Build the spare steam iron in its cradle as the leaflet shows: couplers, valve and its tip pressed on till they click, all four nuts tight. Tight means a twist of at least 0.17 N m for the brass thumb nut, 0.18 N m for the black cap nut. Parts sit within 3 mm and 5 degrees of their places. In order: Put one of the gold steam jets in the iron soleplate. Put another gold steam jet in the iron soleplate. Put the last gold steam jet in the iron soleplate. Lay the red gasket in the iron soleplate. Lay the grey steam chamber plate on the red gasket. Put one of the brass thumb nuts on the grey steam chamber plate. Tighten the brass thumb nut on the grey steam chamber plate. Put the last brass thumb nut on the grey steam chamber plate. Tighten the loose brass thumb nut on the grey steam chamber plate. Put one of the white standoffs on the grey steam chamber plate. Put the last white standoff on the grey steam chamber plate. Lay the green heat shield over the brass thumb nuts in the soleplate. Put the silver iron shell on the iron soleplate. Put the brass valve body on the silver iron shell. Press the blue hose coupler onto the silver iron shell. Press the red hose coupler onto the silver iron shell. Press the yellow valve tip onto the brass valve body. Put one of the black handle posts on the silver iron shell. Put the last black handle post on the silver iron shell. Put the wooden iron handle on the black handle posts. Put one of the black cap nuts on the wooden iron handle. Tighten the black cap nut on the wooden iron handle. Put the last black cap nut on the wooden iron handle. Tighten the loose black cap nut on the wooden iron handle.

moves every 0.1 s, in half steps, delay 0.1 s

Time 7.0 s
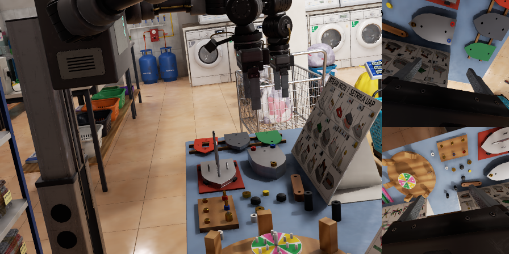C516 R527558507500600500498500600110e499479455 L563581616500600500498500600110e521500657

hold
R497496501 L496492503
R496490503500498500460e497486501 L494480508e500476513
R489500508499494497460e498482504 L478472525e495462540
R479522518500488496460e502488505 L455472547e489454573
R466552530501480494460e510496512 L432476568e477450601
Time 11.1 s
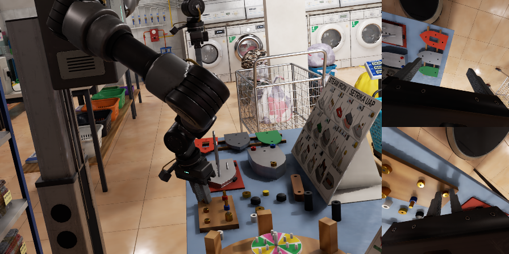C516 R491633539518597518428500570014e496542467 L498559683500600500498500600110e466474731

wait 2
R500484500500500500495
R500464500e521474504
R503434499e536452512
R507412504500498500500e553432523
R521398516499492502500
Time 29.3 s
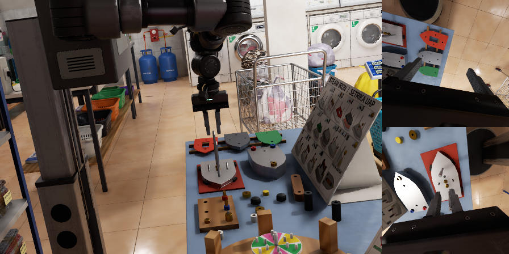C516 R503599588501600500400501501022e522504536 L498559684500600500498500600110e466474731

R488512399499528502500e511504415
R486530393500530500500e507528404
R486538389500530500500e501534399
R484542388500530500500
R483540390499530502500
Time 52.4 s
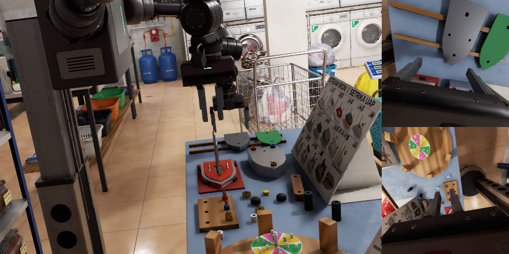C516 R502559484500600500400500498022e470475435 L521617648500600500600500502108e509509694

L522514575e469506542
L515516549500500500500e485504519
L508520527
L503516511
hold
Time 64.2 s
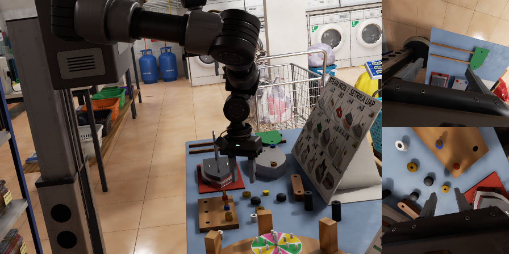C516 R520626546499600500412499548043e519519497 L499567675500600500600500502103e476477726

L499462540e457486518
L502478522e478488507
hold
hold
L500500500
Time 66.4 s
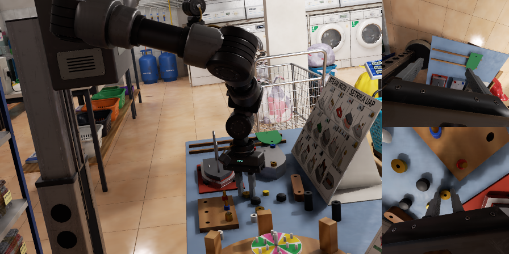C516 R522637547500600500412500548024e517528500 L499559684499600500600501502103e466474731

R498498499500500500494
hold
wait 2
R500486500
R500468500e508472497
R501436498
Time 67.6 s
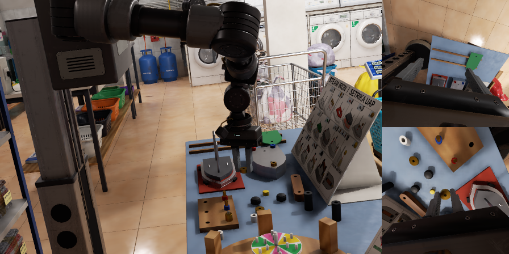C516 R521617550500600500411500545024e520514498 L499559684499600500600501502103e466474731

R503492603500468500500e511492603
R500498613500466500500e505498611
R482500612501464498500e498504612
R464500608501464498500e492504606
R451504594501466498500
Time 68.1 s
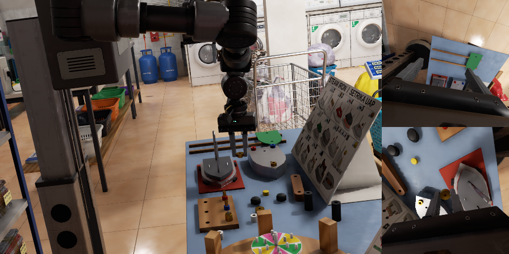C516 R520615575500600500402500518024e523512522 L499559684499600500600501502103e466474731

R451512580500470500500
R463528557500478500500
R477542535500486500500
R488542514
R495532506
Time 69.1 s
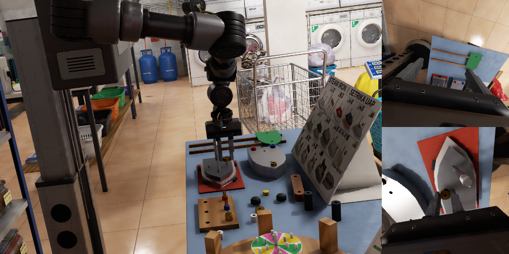C516 R511625591500600500400500499024e518521542 L499559684499600500600501502103e466474731

R499506502
R499510502e496514500
R501512503e494522495
R502512501e495522493
R500512500
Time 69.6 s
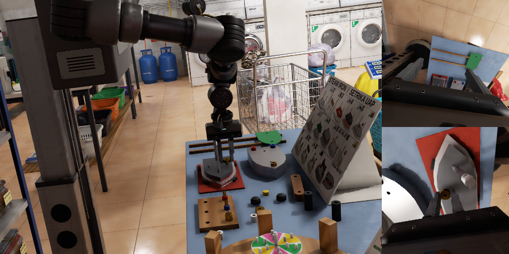C516 R511627592500600500400500498024e517523542 L499559684499600500600501502103e466474731

R500508500
R500500500
hold
hold
hold
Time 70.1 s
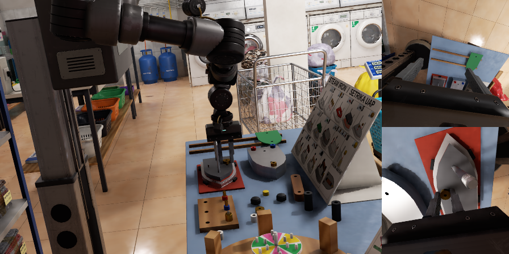C516 R511627592500600500400500498024e517525541 L499559684499600500600501502103e466474731

hold
hold
R501500498500500500515
R501500498500500500505
hold
R500500500
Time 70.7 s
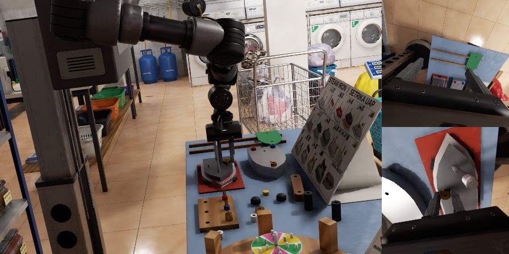C516 R511627592500600500400500498034e517525541 L499559684499600500600501502103e466474731

hold
hold
R497500505
R495498518
R492498519
R494498499
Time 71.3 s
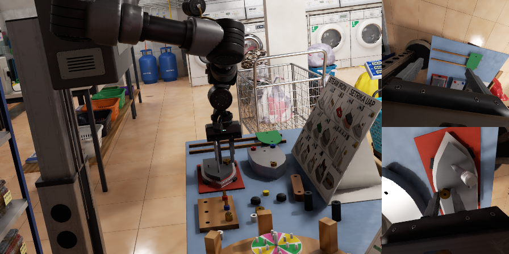C516 R511627593500600500400500498029e516525542 L499559684499600500600501502103e466474731

R495500475
R496502460
R500502462
R508500477
R514500498
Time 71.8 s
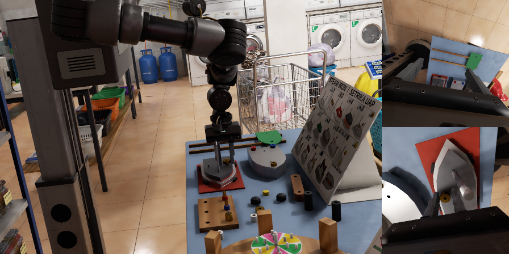C516 R511627589500600500400500499029e517525538 L499559684499600500600501502103e466474731

R512500520
R505500534
R503500542
R499500536
R490500519
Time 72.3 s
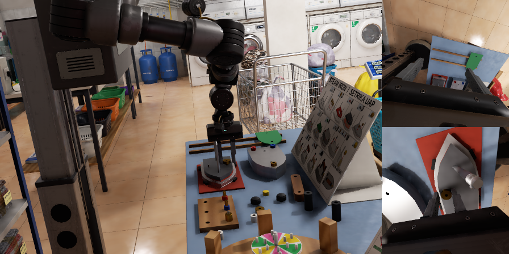C516 R512627593499600500400499498029e516525542 L499559684499600500600501502103e466474731

R483500502
R487500482e506496485
R496498469e510492472
R496500460e511494465
R500500462
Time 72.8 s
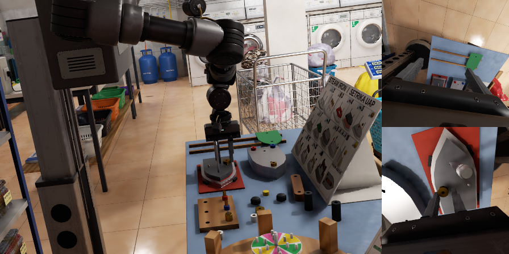C516 R510627593500600500400500498029e516525542 L499559684499600500600501502103e466474731

R510500476
R516500495
R515500519
R505500534
R505498541
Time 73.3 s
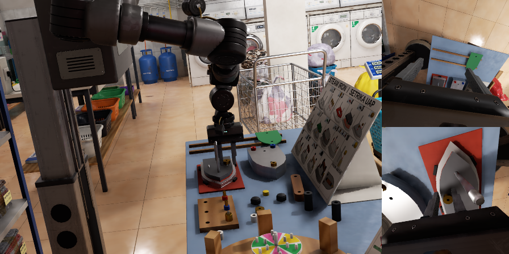C516 R512627589499600500400499498030e517525539 L499559684499600500600501502103e466474731

R501500537
R492500520
R484500501
R486498479
R495498466
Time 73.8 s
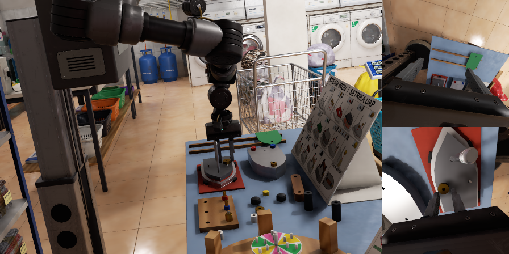C516 R511627596500600500400500498029e516525544 L499559684499600500600501502103e466474731

R496500460
R500500466
R508502480e506492485
R515502497
R513500518
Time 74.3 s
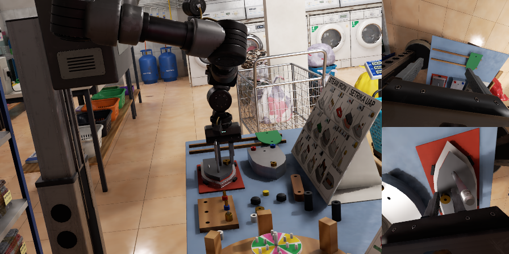C516 R511627588500600500400500498029e517525538 L499559684499600500600501502103e466474731

R504500531
R504498540
R502498535
R492500520
R486500502
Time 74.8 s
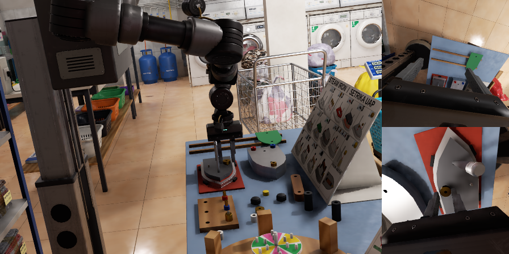C516 R512627595499600500400499498029e516525544 L499559684499600500600501502103e466474731

R486502479
R495500466
R499500459
R502502465
R511502479
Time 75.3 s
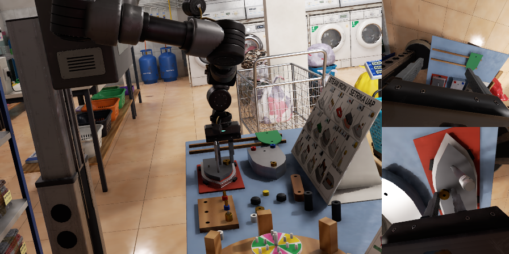C516 R511627591500600500400500498029e517525540 L499559684499600500600501502103e466474731

R517500498
R513498518
R505500534
R505498543
R501498537e491496534
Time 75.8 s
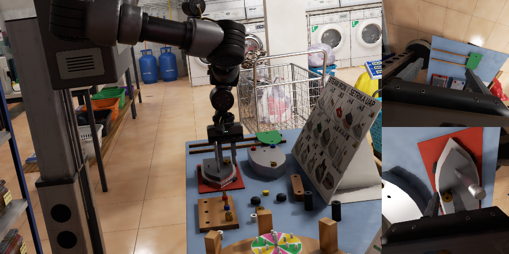C516 R512628591499600500400499498030e517526540 L499559684499600500600501502103e466474731

R494500524e494496524
R487500504
R487500482
R493500467
R497500458
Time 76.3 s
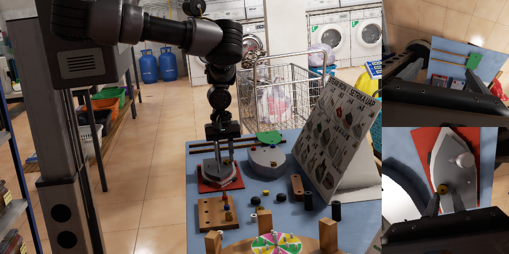C516 R511628595500600500400500498029e516525544 L499559684499600500600501502103e466474731

R501500464
R509502478
R515502497
R512500520
R505498534
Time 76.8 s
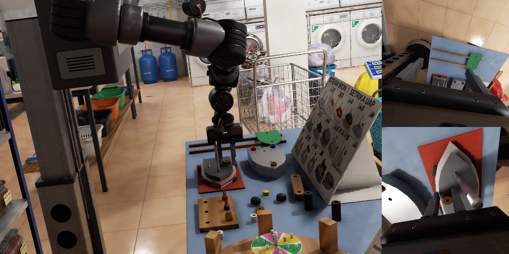C516 R512628588500600500400500498029e517525538 L499559684499600500600501502103e466474731

R504498540
R502498535
R492500520
R486500502
R488500480
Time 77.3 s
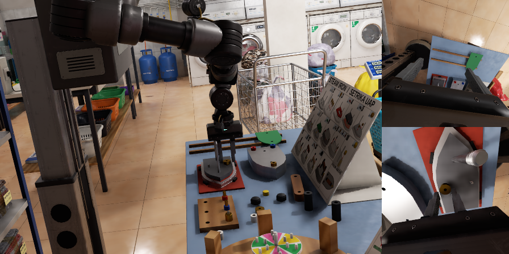C516 R512628596500600499400500498029e515526545 L499559684499600500600501502103e466474731

R494500468
R498500461e511492470
R496500464
R496500478
R496500491
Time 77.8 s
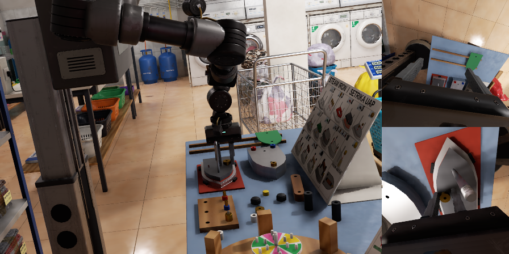C516 R511628589500600500400500498029e517525539 L499559684499600500600501502103e466474731

hold
hold
R507500499
R517500502
R518500514
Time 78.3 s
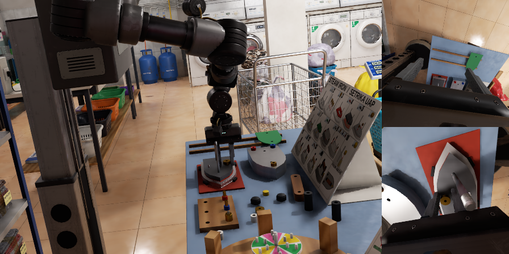C516 R511628588500600500400500498029e517525538 L499559684499600500600501502103e466474731

R508500529
R505500541
R502500539
R495498527
R486498509
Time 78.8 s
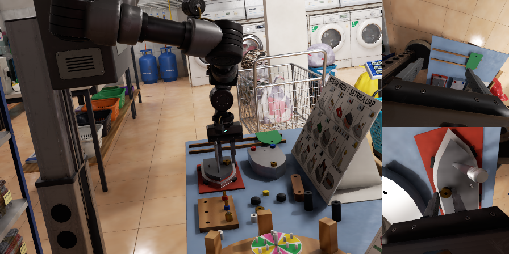C516 R512628594499600500400499498029e516526543 L499559684499600500600501502103e466474731

R485500485
R491500470
R497500462
R499500463
R507500474
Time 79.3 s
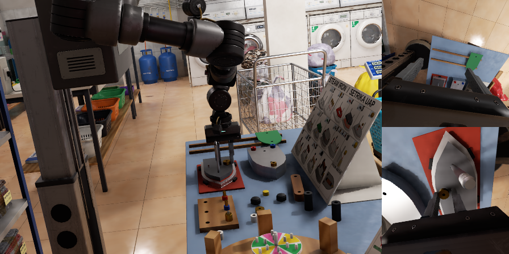C516 R511628592500600500400500498029e517526540 L499559684499600500600501502103e466474731

R515500490
R514498512
R508498529
R504498540
R504500540e489496537
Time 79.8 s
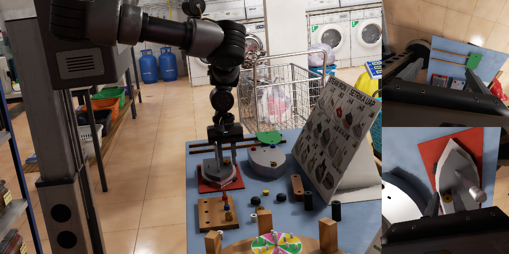C516 R512628590499600500400499498030e517526540 L499559684499600500600501502103e466474731

R496500529
R485500510
R485500485
R493500469
R501500460
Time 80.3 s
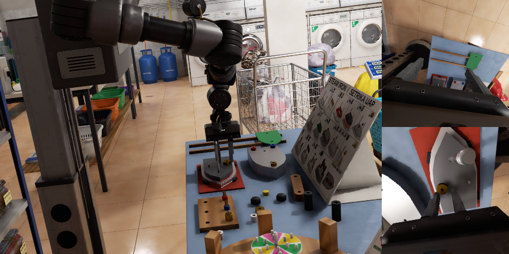C516 R510628595500600500400500498029e515526544 L499559684499600500600501502103e466474731

R500500462
R508500472
R515500492
R515500515
R507500531
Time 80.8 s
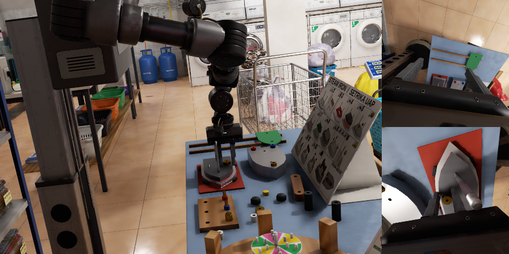C516 R512628588500600500400500498029e517525538 L499559684499600500600501502103e466474731

R504500540
R504500540
R497500528
R486498509
R484498487e506496489
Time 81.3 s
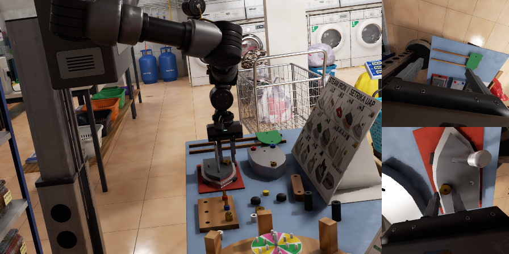C516 R512628596500600499400500498029e515526544 L499559684499600500600501502103e466474731

R493500469e510494472
R500500462e511494465
R499500459e511496463
R506502471e508496477
R515500490
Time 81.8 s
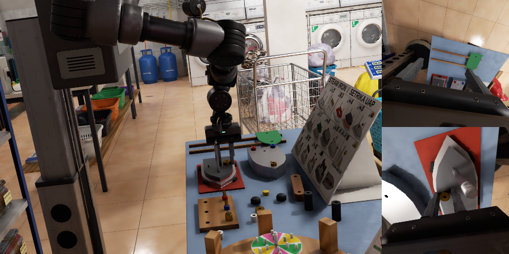C516 R511628590500600500400500498029e517525539 L499559684499600500600501502103e466474731

R513498514
R507498531
R503498542
R501498541
R495500527
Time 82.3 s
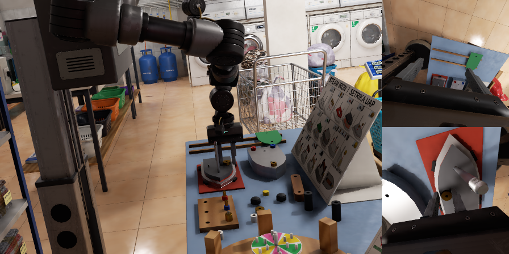C516 R512628592499600499400499498029e516525542 L499559684499600500600501502103e466474731

R486500509
R487500486
R493500469
R499500459
R497500458
